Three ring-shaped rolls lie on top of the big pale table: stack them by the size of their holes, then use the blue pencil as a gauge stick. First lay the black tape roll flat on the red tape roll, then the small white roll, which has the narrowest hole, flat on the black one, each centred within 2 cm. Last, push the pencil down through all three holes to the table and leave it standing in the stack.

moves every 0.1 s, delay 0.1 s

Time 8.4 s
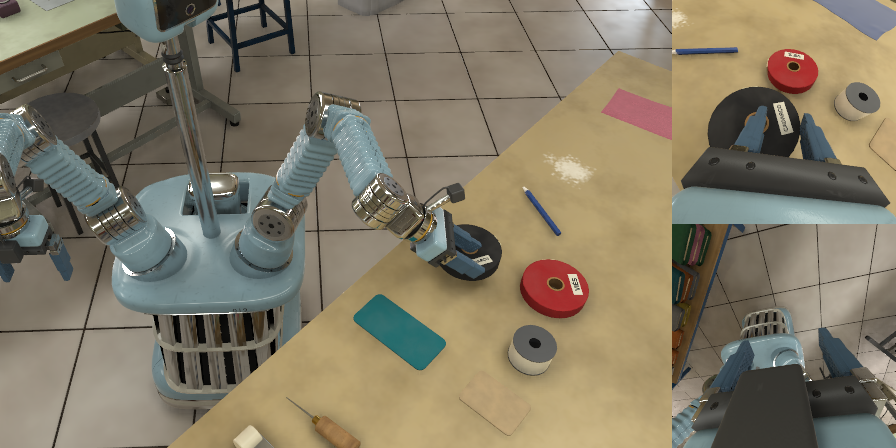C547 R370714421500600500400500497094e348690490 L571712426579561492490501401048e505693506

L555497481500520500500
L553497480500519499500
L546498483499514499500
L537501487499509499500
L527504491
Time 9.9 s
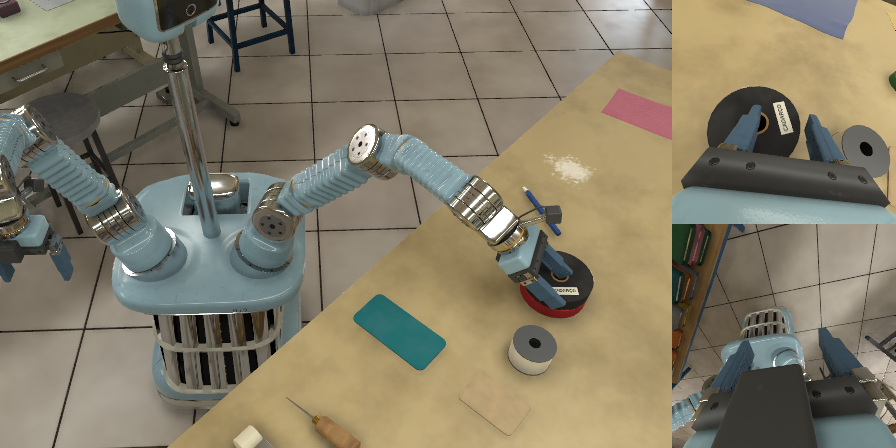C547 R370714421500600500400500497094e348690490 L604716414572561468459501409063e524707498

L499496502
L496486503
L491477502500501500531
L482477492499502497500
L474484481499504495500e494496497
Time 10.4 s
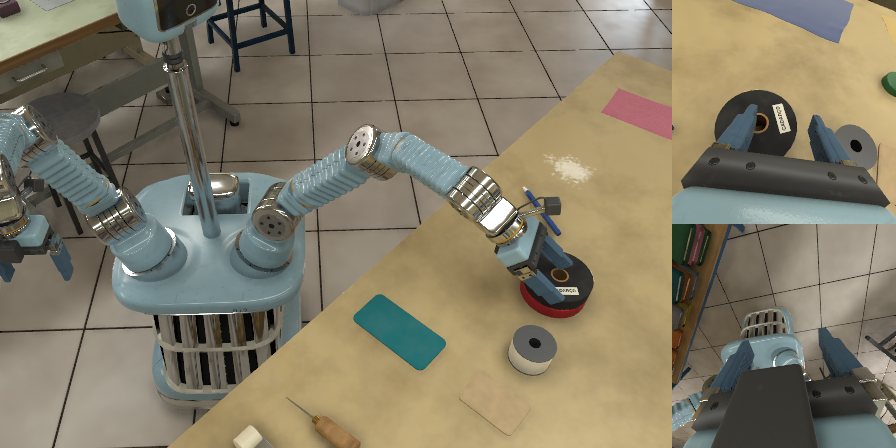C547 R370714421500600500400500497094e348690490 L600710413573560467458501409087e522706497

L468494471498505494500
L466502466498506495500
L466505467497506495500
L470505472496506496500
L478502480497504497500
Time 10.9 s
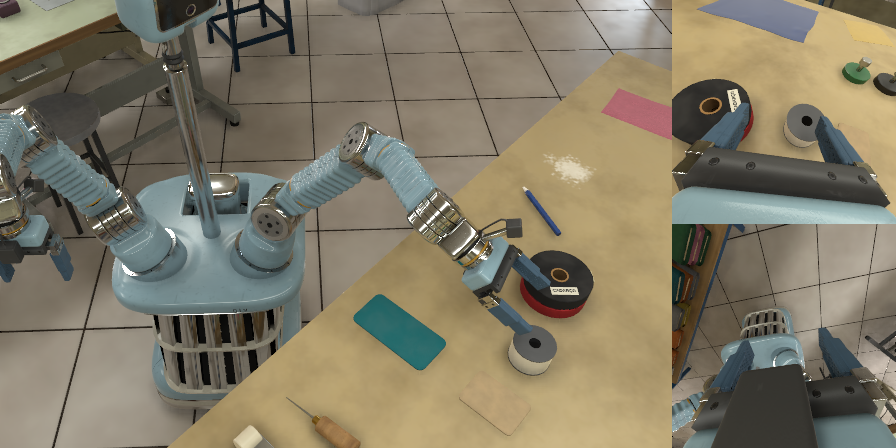C547 R370714421500600500400500497094e348690490 L583711396574551456449501414094e519704496

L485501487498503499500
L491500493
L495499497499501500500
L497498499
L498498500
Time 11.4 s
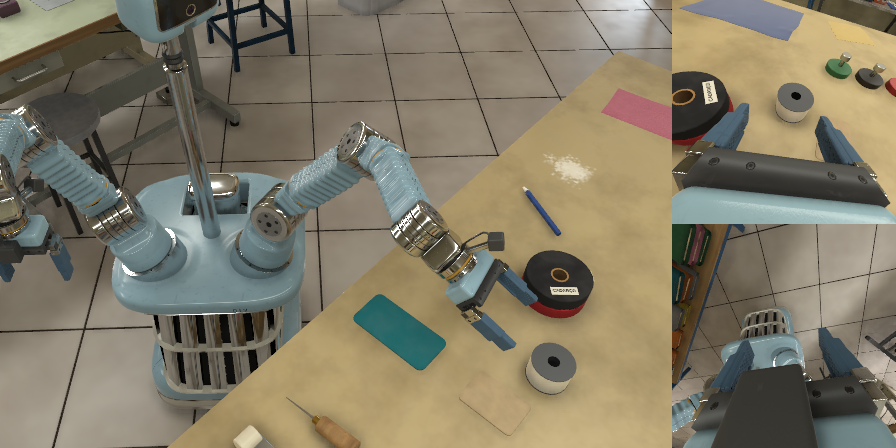C547 R370714421500600500400500497094e348690490 L579711393573550454447500415094e519704495

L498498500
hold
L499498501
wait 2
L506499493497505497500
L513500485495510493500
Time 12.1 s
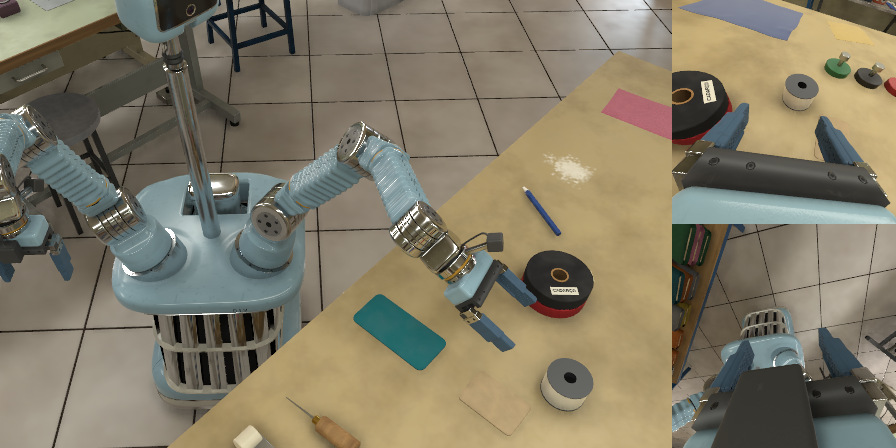C547 R370714421500600500400500497094e348690490 L579711392573550453446500416094e519704495

L518501480494513492500e514510503
L518501478493514491500e517514502
L519503477492514491500
L518506478493512492500
L516511480495508495500
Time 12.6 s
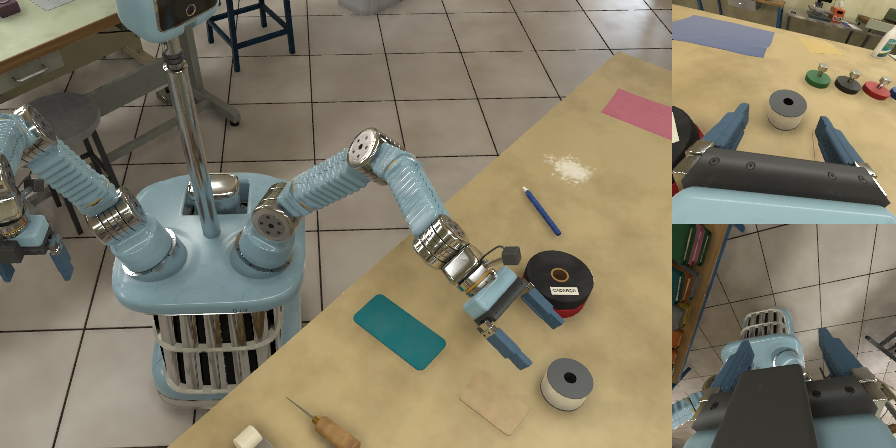C547 R370714421500600500400500497094e348690490 L589713381566533433429500430094e527711495

L514515483
L513514485
L513510485
L512507486
L510505488
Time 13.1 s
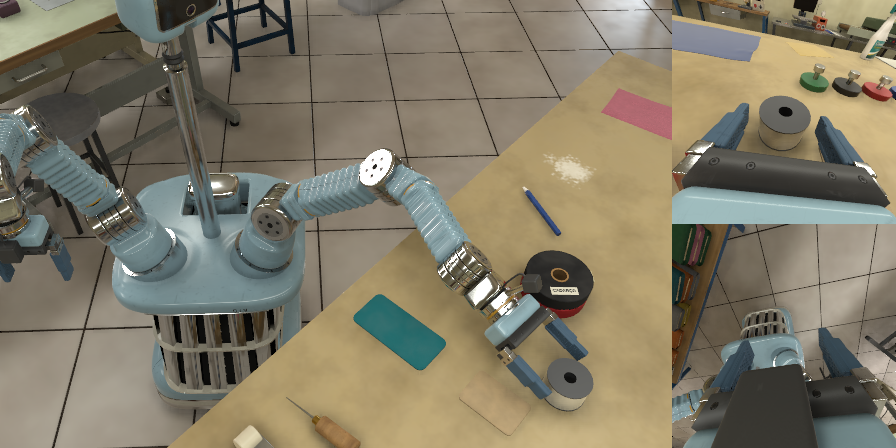C547 R370714421500600500400500497094e348690490 L597721372564530429425500433094e532720486

L507503492
L504501496499500499460
L502499499500500499460
L500497501500500499460
L499497501500500500460
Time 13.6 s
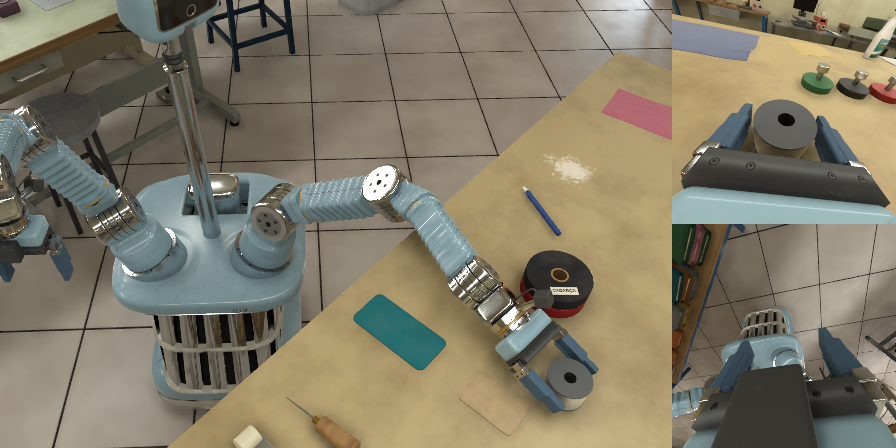C547 R370714421500600500400500497094e348690490 L600723369564529429425501433075e532723483

L499497502499500500490
L499497501499500500490
L499497501500500500490
hold
hold
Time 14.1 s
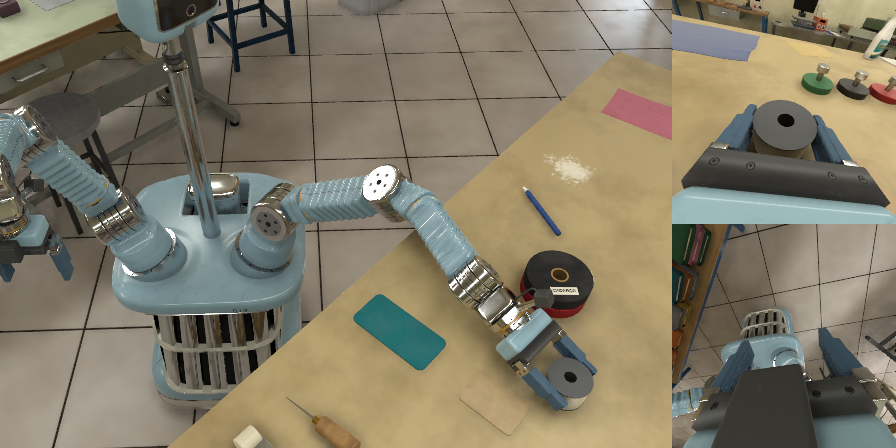C547 R370714421500600500400500497094e348690490 L600723369564529429425500433074e532723483

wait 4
L499497501
hold
hold
hold
L499485502
L499473504500499500500
L501469509500495500500
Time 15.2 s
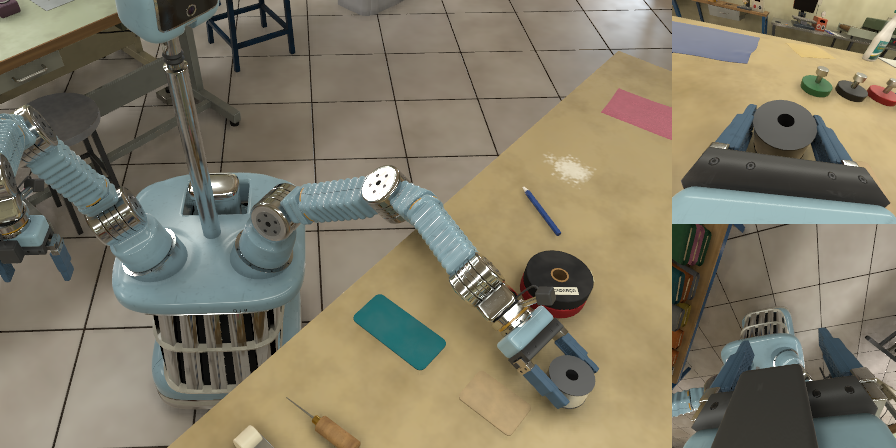C547 R370714421500600500400500497094e348690490 L600718369564529429426500433074e531722482

L503472513499493500500
L503479512499493499500
L502486509500495499500
L500492506500497500500
L500494504500498500500
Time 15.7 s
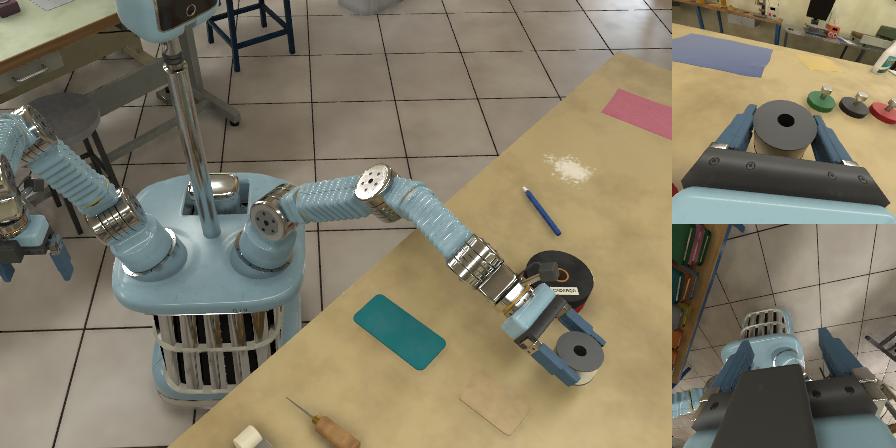C547 R370714421500600500400500497094e348690490 L601709374571529435432500426074e528719480

hold
L499498501
hold
hold
L501495514500496500500e502496509
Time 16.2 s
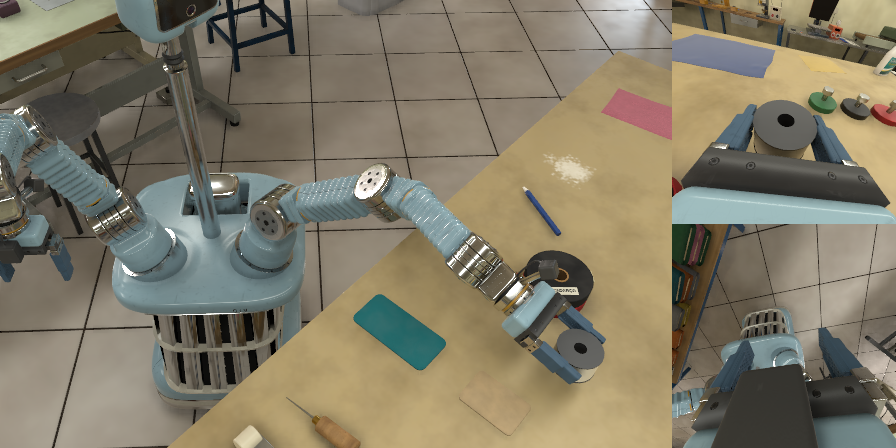C547 R370714421500600500400500497094e348690490 L601709374571529436433500426074e528719480

L504493528500491500500e500488519
L505491542499486500500e496481526
L506491549500483500500
L508493553500482500500
L509495555500482500500
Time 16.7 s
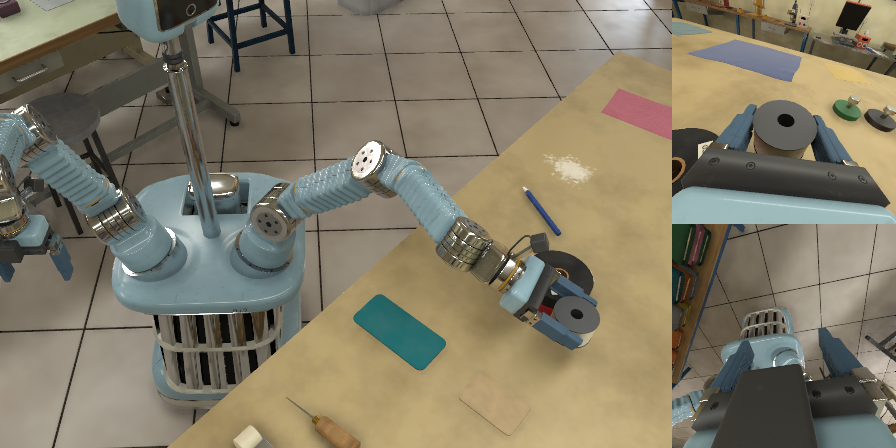C547 R370714421500600500400500497094e348690490 L605706395585528455453500412074e525709493

L508497554501482501500
L507497552501483501500
L506499544500488501500e490488516
L505503535500493500500
L503506524
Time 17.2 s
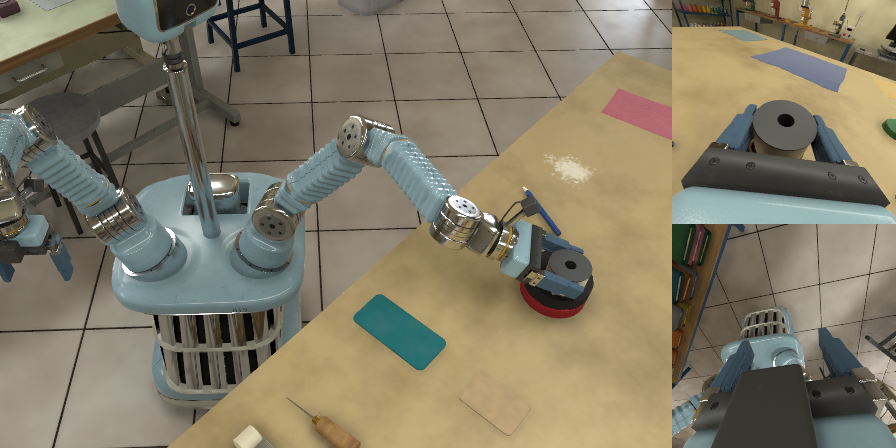C547 R370714421500600500400500497094e348690490 L609707418593528476475500403074e518701503

L501506515
L500506507
L500504503
L499501501
hold
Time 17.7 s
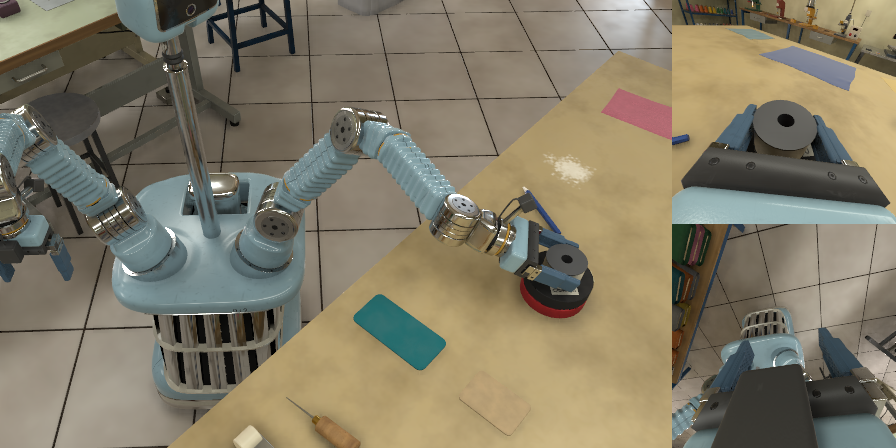C547 R370714421500600500400500497094e348690490 L610710422593528477476500403074e515699505

hold
L499499501500500500520
hold
hold
hold
L493493502
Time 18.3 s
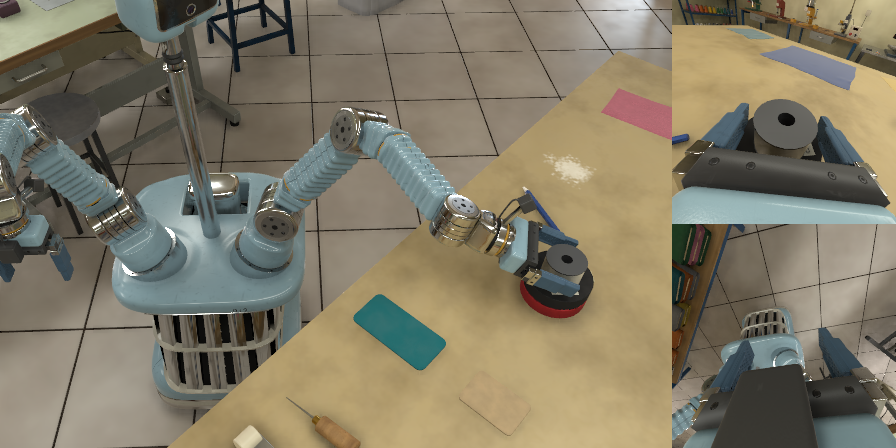C547 R370714421500600500400500497094e348690490 L610711422593528477476500403094e515699505

L483485505
L473477508499499501460
L466472510497498503460
L468474511493494506460
L478483511488489511467
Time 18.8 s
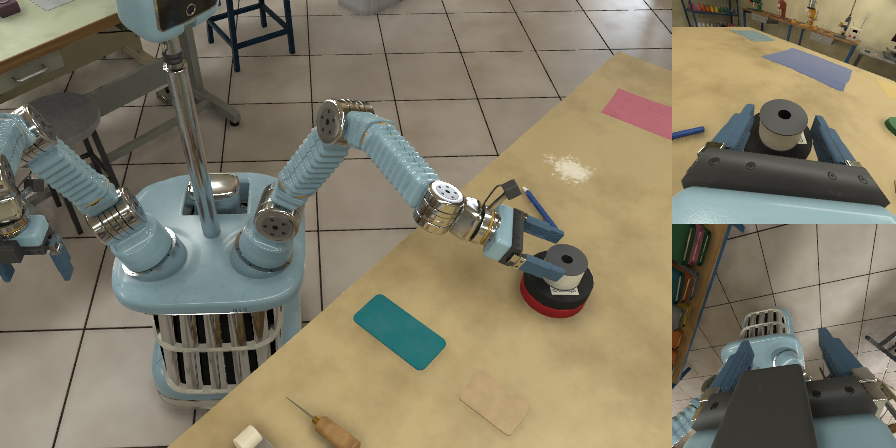C547 R370714421500600500400500497094e348690490 L598701425593530478478496403066e504692508

L488492511484486515500
L492497513482484516500
L494499516482484516500
L496501518482484516500
L497503521482484516500
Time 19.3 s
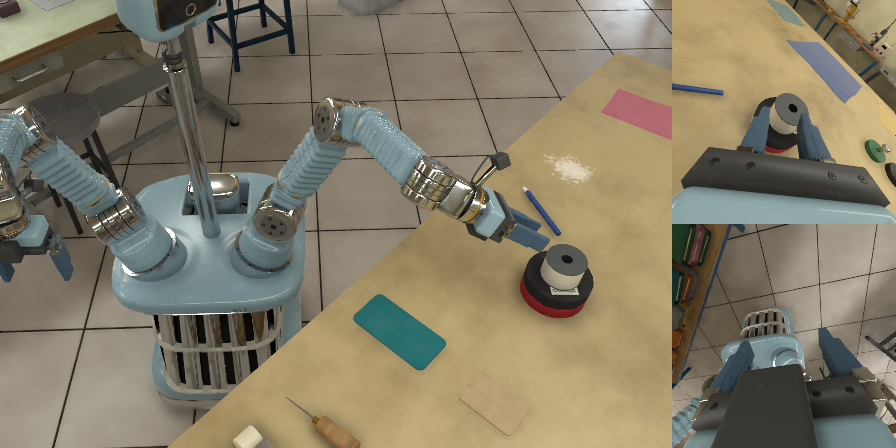C547 R370714421500600500400500497094e348690490 L593699432586549489508466406040e507694506

L497504524482484516500
L498505526482484516500
L499506528483484516500
L500508530483484517500
L500509532483484517500
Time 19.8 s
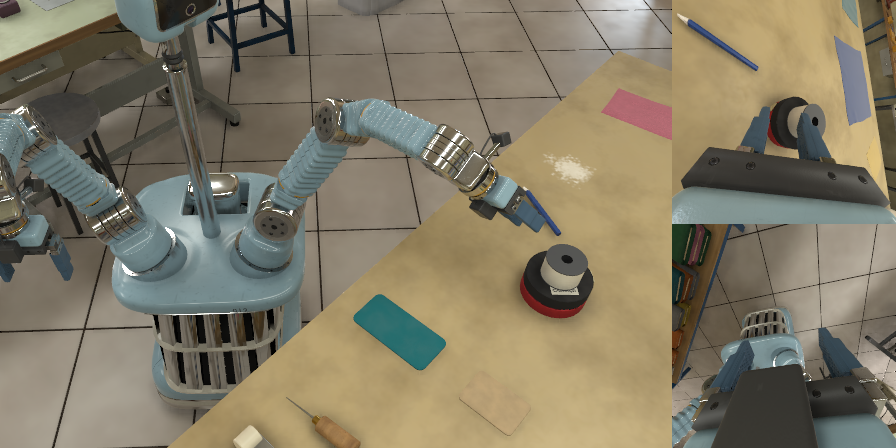C547 R370714421500600500400500497094e348690490 L592703446569572493549446431040e507694507

L501509532483484517500
L501509532483484517500
L502509532483484516500
L502508532483484516500
L502507530484485517500
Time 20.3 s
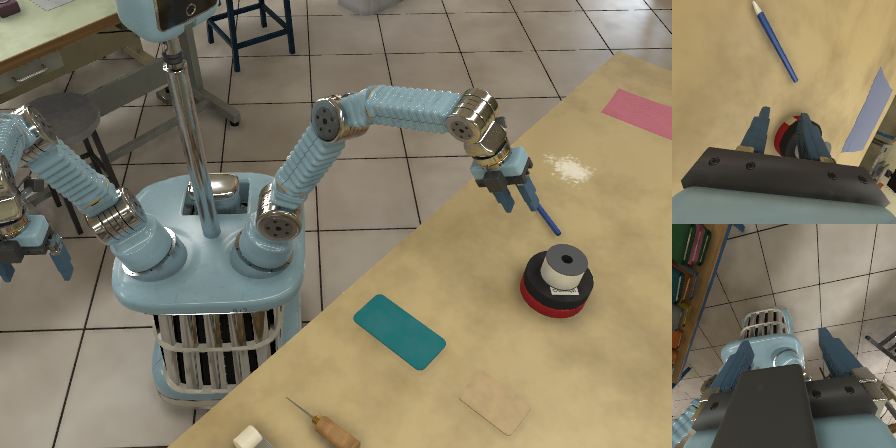C547 R370714421500600500400500497094e348690490 L593708460550585486578448464040e505693510

L502508529484485517500
L503508530483484517500
L503506529483484517500
L504506527483484517500e520511513
L505506527484484517500e521513516
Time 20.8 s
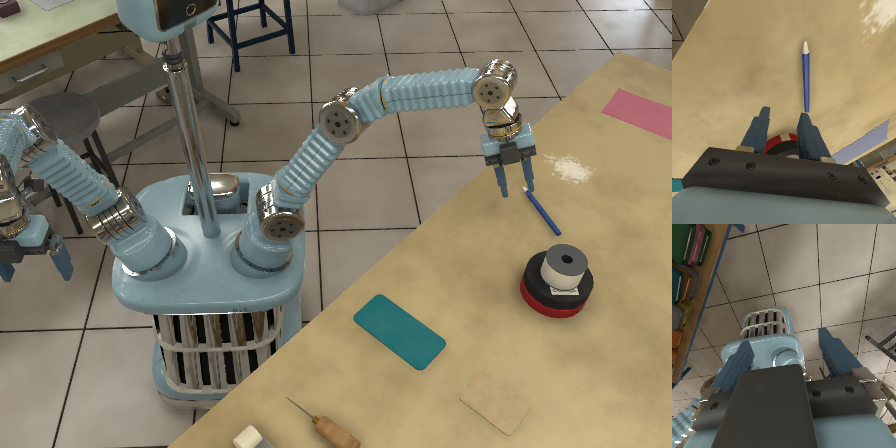C547 R370714421500600500400500497094e348690490 L595712475529591470595470501040e512696515

L504505526485486516500
L503503520487488513500
L503502515490491510500
L501501510494494507500
L501500506497497504500
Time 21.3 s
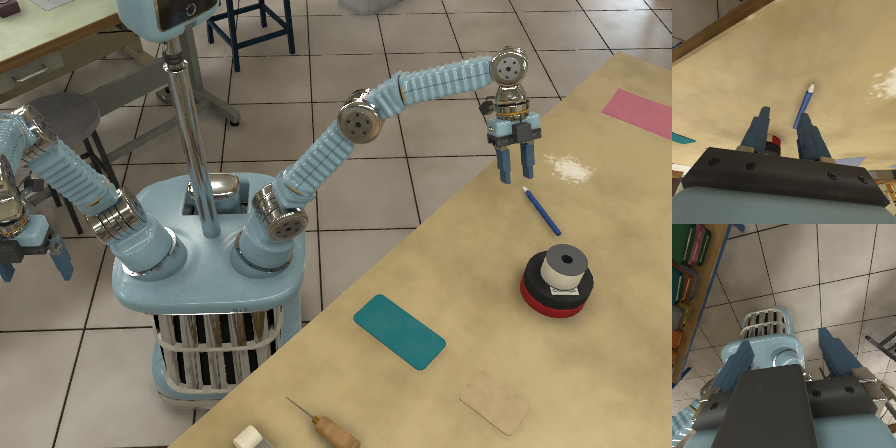C547 R370714421500600500400500497094e348690490 L598715485516588454596497527040e519701521

L499499503498498502500
hold
hold
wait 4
L499499501
hold
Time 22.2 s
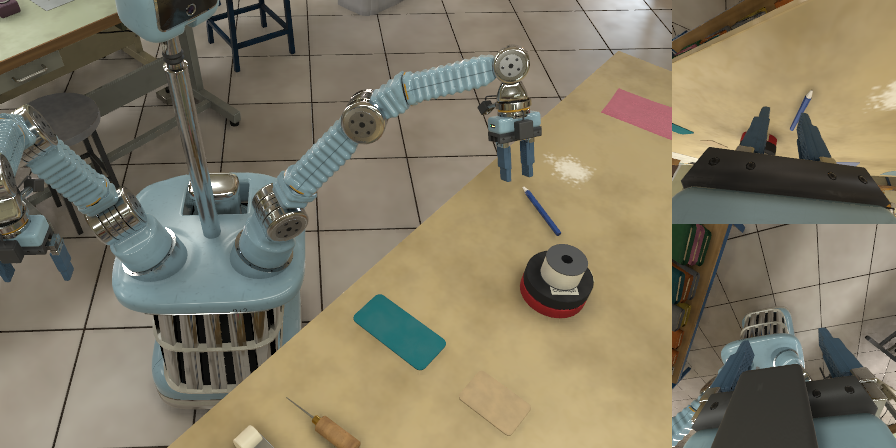C547 R370714421500600500400500497094e348690490 L598716486514587453596500529040e519701521

hold
hold
L508504500
L516510500
L521515500
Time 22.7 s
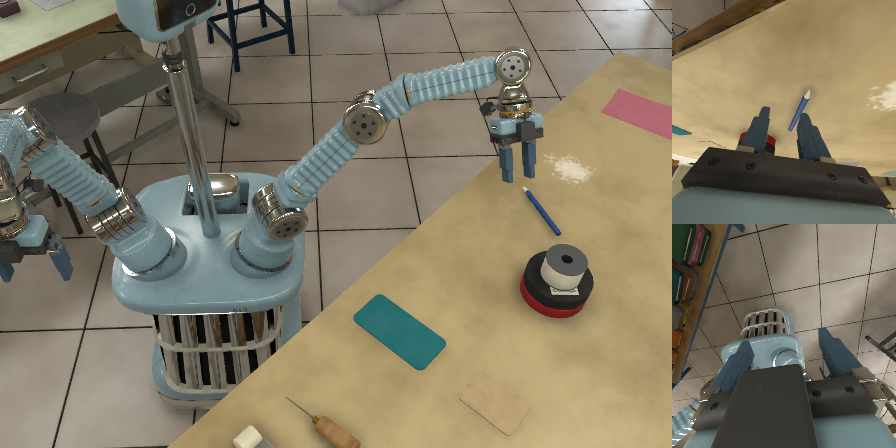C547 R370714421500600500400500497094e348690490 L601718486514587453596500529040e523704522

L520516501
L513515501
L506513501
L501509501
L500506501500500499460
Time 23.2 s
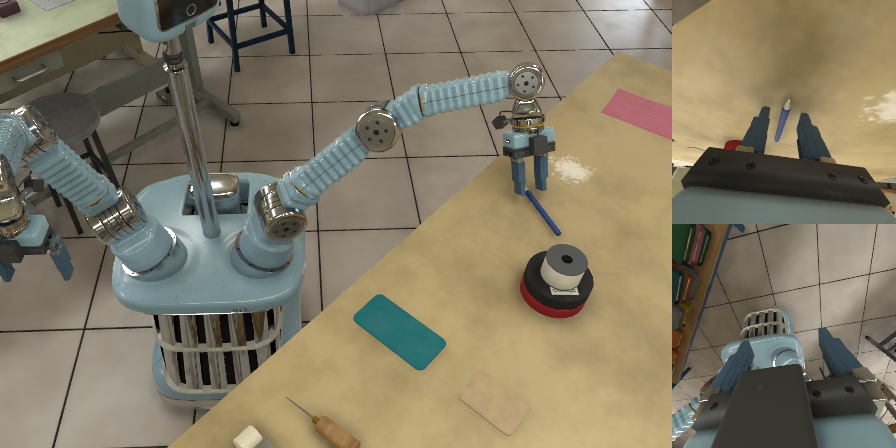C547 R370714421500600500400500497094e348690490 L608727486514587453596500529039e527708522

L499502501
L498499501
hold
hold
hold
L494487500501501499500
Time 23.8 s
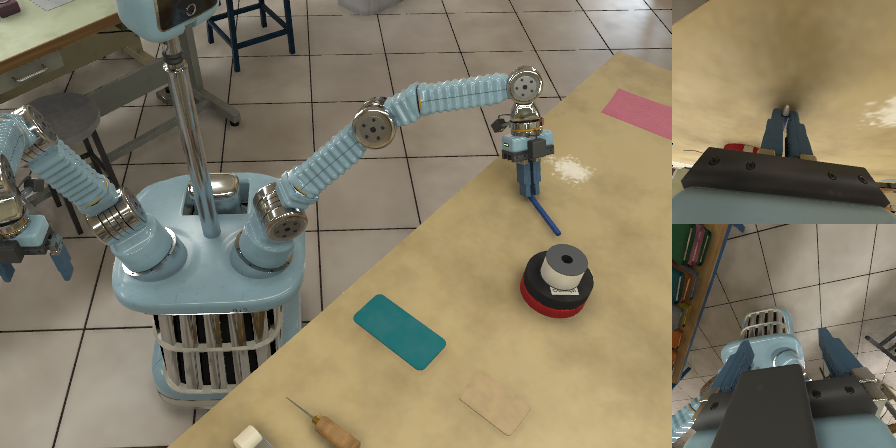C547 R370714421500600500400500497094e348690490 L608727486515587453596500529011e526707523

L490476499503503496500
L490472497507507492500
L493477495511510489500
L496484495511509490500
L497489497508507492500
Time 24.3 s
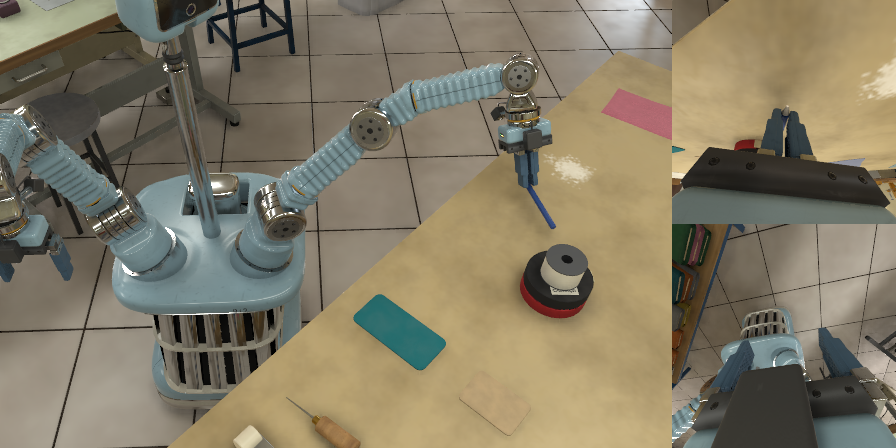C547 R370714421500600500400500497094e348690490 L604717484521590461597485518011e524705518

L498493499504504495500
L499495499502502497500
hold
hold
L499498501
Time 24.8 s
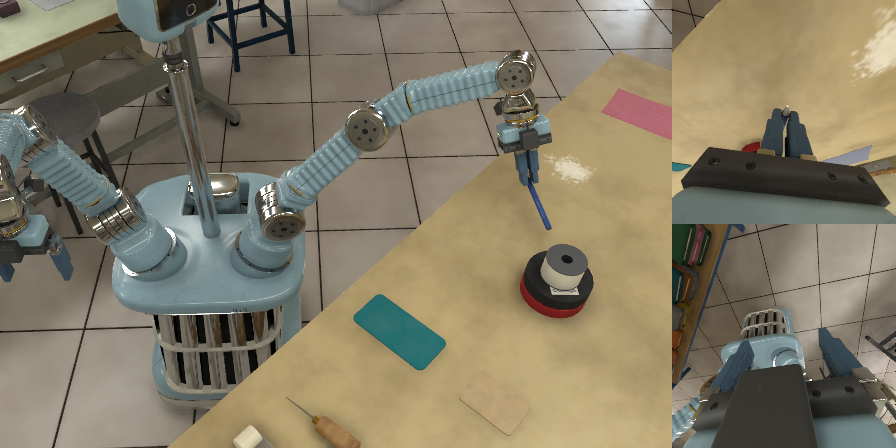C547 R370714421500600500400500497094e348690490 L604715483525591465597478511011e523704517

hold
hold
L497492495506506494500
L496485488511512489500
L494481483514514485500
L495481484514514485500
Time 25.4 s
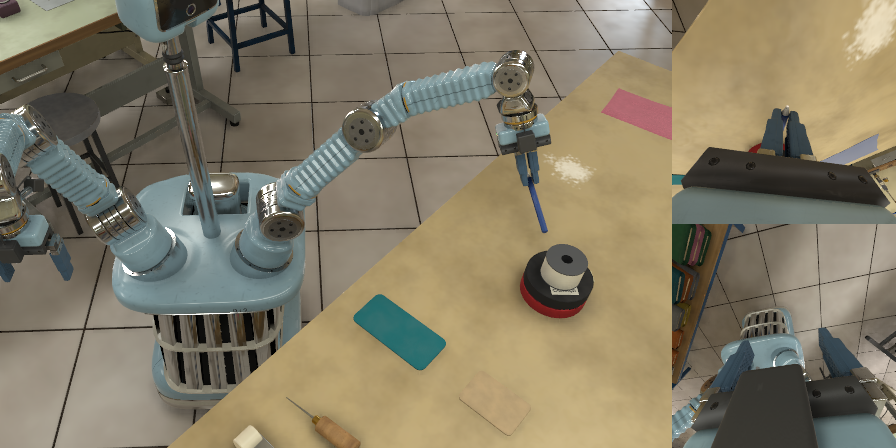C547 R370714421500600500400500497094e348690490 L603711479532591473594465495011e520701513

L495479483515515484500
L496478482515515484500
L495478482514514485500
L495476482514514485500
L495475480515515484500
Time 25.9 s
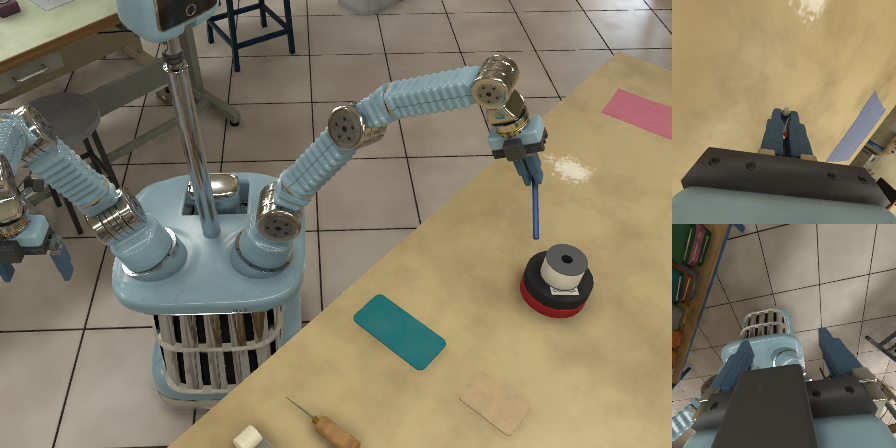C547 R370714421500600500400500497094e348690490 L601701469551585486575448460011e513698509

L496473479515515484500
L496472479514514484500
L496471478514514484500
L496470477515515485500
L497470476515515485500
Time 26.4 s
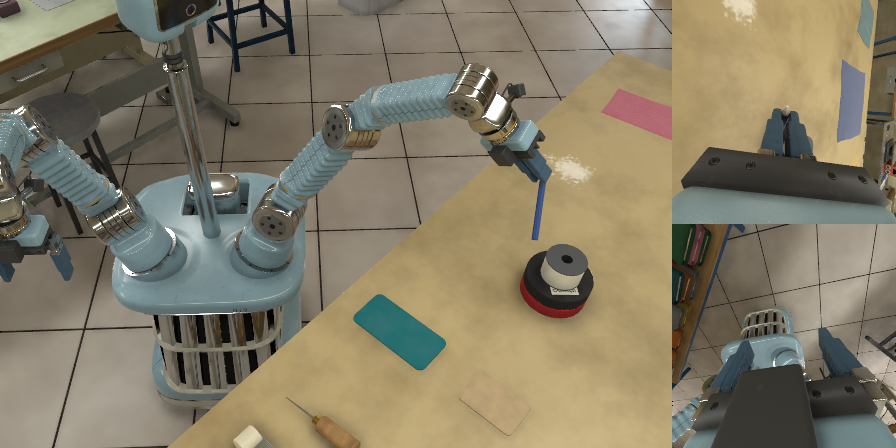C547 R370714421500600500400500497094e348690490 L598687458570570491545446429011e511697504

L498473475515514485500
L498474474515514484500
L499478473515515485500
L500481472516515485500
L501486472516515486500
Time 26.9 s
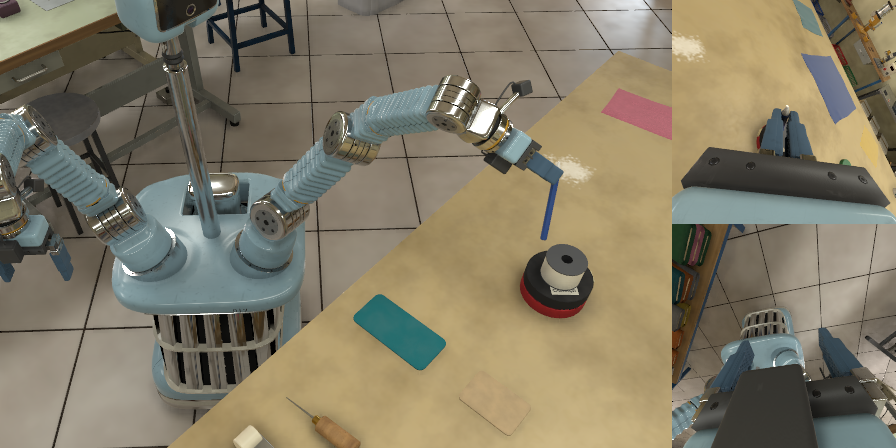C547 R370714421500600500400500497094e348690490 L598676444584552488510462408011e511698497

L502490471516515486500
L503494472515515486500
L502496473514515487500
L502498479512512490500
L501499485508508493500
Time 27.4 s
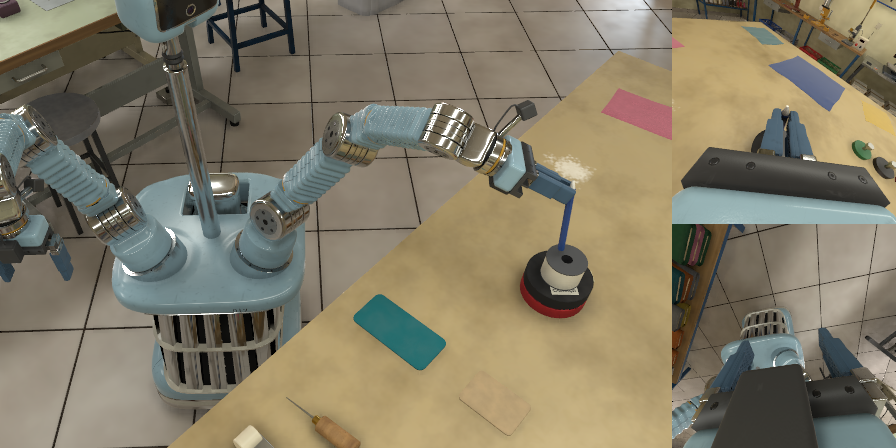C547 R370714421500600500400500497094e348690490 L599673429590537477480489403011e511698497

L501499491505505496500
L500498496503503498500
hold
hold
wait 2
L500504501
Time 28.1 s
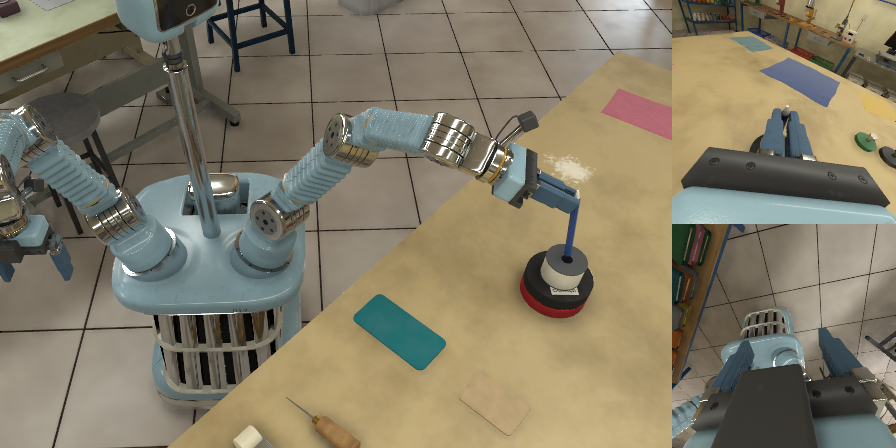C547 R370714421500600500400500497094e348690490 L600674427590535475475495403011e511698497

L500509500
L501512500
L500512500499500500500
L501515500
L501518500500500501500
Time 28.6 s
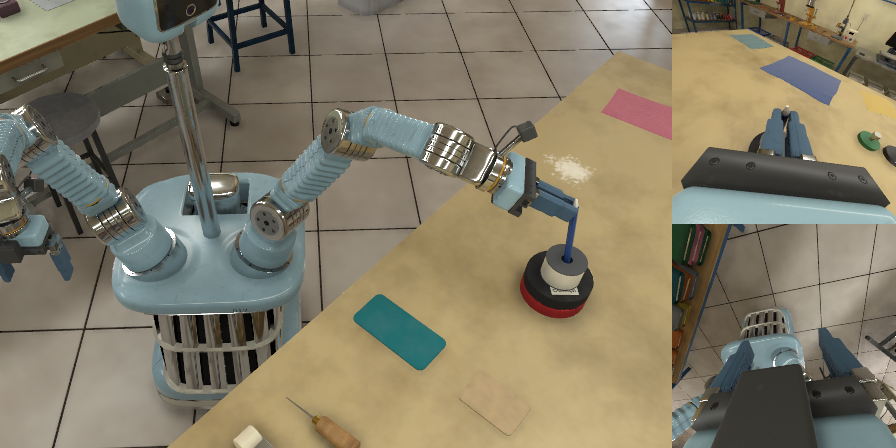C547 R370714421500600500400500497094e348690490 L600680426591534475475494403011e509696501

L504523498503500505500e509505499
L507526496506500508500
L509527496506500509500
L505525496505500508500
L503519499504500505500
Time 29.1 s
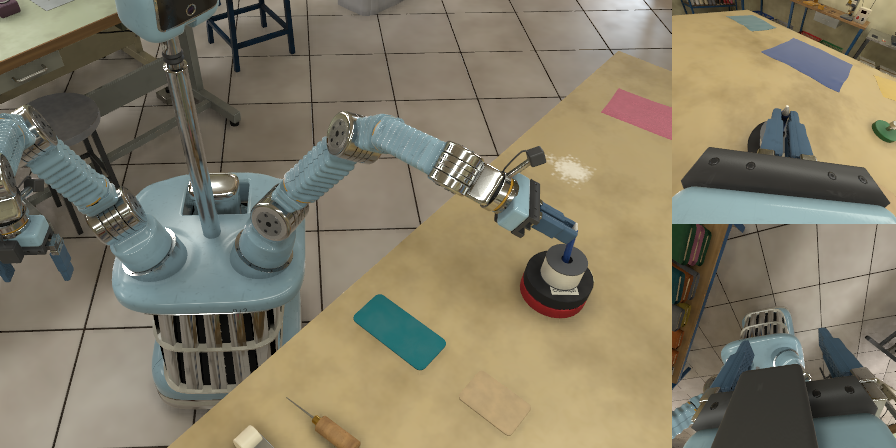C547 R370714421500600500400500497094e348690490 L604693424586546478476498403011e515700498

L501514500502500503500
L500511500
L499509501
L499505501
hold
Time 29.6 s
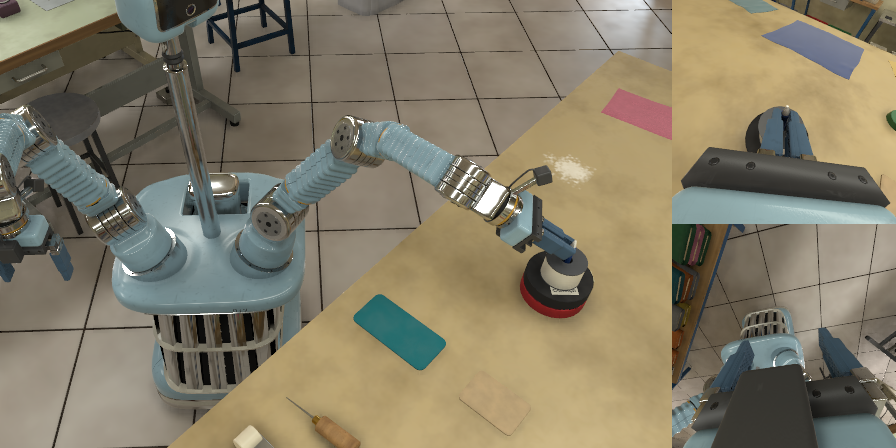C547 R370714421500600500400500497094e348690490 L604700424585548479476500403011e515700499

hold
L500503501501500501526
hold
hold
hold
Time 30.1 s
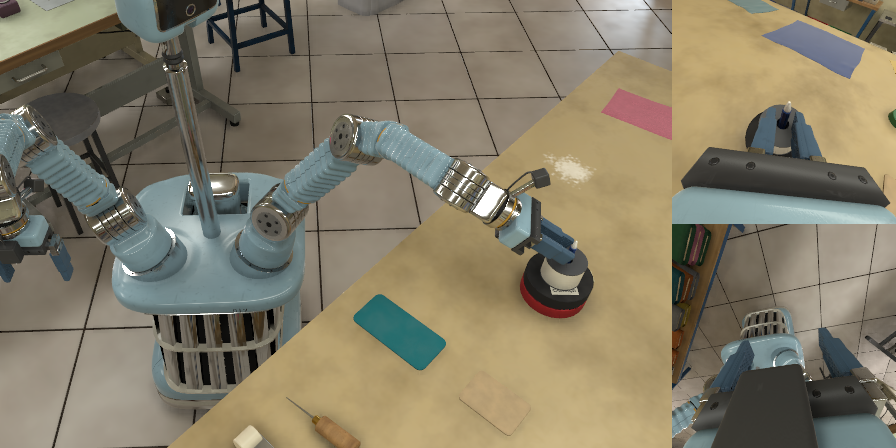C547 R370714421500600500400500497094e348690490 L605701423585549479476500403037e515700499

L496496501
L488495503
L477492506
L469486509
L465480510
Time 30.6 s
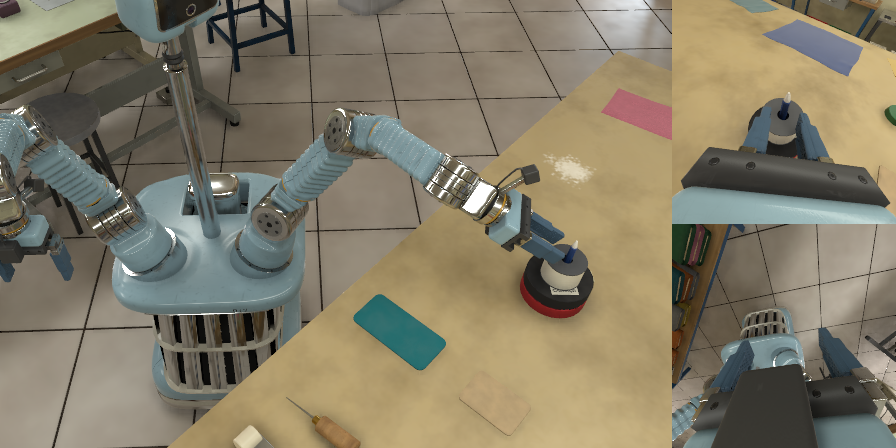C547 R370714421500600500400500497094e348690490 L597698425585549479476500403037e509696503

L463474510
L463470510
L470474508
L480481506
L490490503
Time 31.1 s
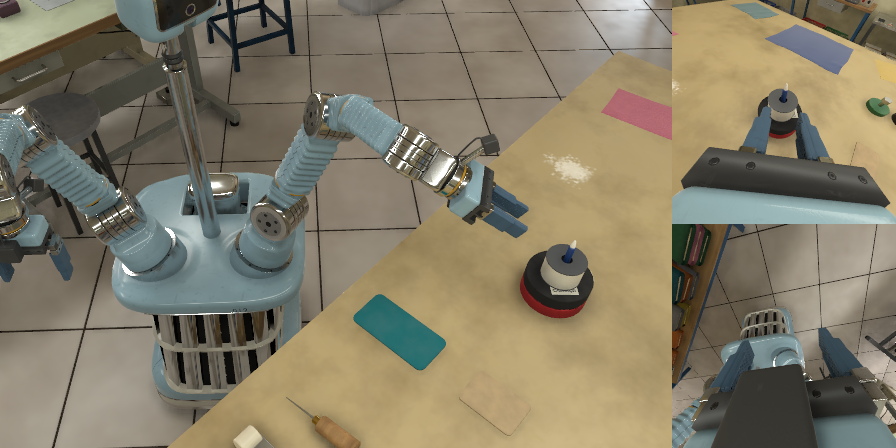C547 R370714421500600500400500497094e348690490 L581687429585549479476500403037e500691507

hold
hold
hold
hold
hold
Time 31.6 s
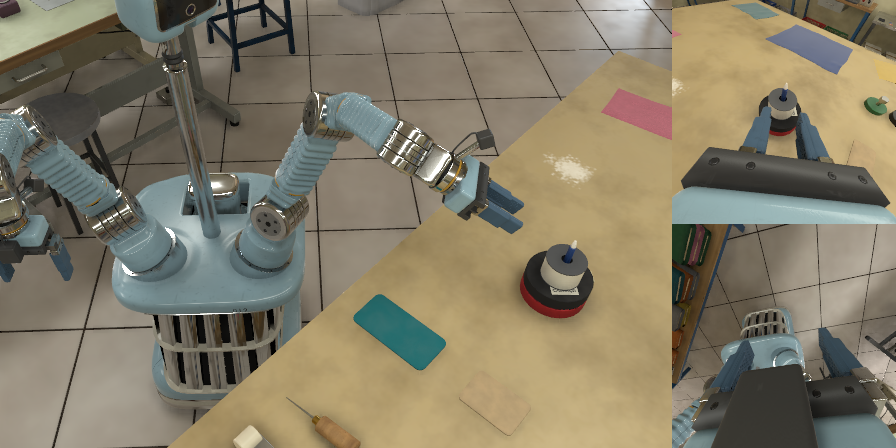C547 R370714421500600500400500497094e348690490 L580686429584549479476500403037e500691507

hold
hold
hold
hold
hold
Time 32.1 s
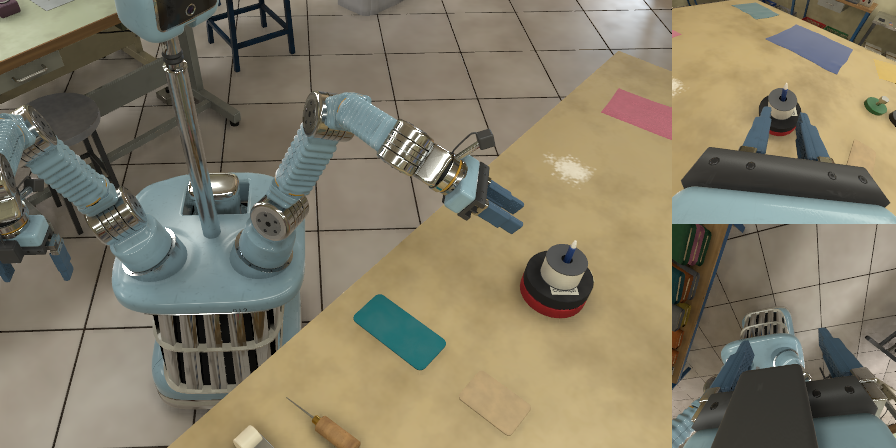C547 R370714421500600500400500497094e348690490 L580686429584549479476500403037e500691507

done
